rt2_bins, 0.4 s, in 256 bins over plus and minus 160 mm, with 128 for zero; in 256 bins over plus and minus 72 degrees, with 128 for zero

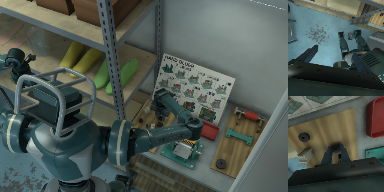R 436 -335 27, 0 0 -100, -38 -93 0, 25. L 229 221 432, 0 0 -100, -34 -94 0, 110. Base. Camera -501 -402 1421, 61 10 -79, 14 -99 -2

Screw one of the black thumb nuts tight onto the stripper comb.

0 121 119 160 128 128 126 207 128 128 128 128 128 128 0 128 128 128
